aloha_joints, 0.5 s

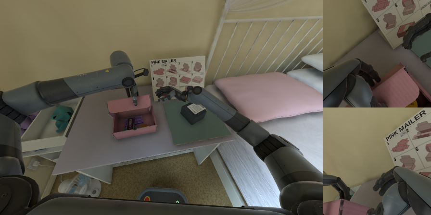R joints 41 40 -42 91 114 -33 21, 606 43 932, -32 91 -26, 94 33 1, 40, tips 17 19 124, 26 75 125, 6 75 125, -15 75 121. L joints 64 67 -59 118 74 -88 79, 540 167 954, -37 -10 -92, -89 -25 38, 49, tips 17 -13 124, 26 -78 124, 6 -79 124, -15 -76 121. Torso joints 611. Base. Head 3 48. Camera 129 4 1364, 67 4 -74, 5 -100 0
[1.117, 1.178, -1.035, 2.058, 1.284, -1.543, 1.376, 0.51, 0.017, -0.013, 0.124, 0.026, -0.078, 0.124, 0.006, -0.079, 0.124, -0.015, -0.076, 0.121, 0.709, 0.694, -0.733, 1.584, 1.983, -0.575, 0.373, 0.41, 0.017, 0.019, 0.124, 0.026, 0.075, 0.125, 0.006, 0.075, 0.125, -0.015, 0.075, 0.121, 0.611, 0.000, 0.000, 0.000, 0.052, 0.839]

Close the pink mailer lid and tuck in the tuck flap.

[1.041, 1.245, -1.081, 2.261, 1.034, -1.491, 1.540, 0.36, 0.017, -0.021, 0.123, 0.026, -0.075, 0.124, 0.006, -0.077, 0.124, -0.015, -0.076, 0.122, 0.710, 0.693, -0.734, 1.582, 1.982, -0.575, 0.374, 0.42, 0.016, 0.018, 0.124, 0.026, 0.075, 0.124, 0.006, 0.075, 0.125, -0.015, 0.076, 0.121, 0.611, 0.000, 0.000, 0.000, 0.055, 0.838]
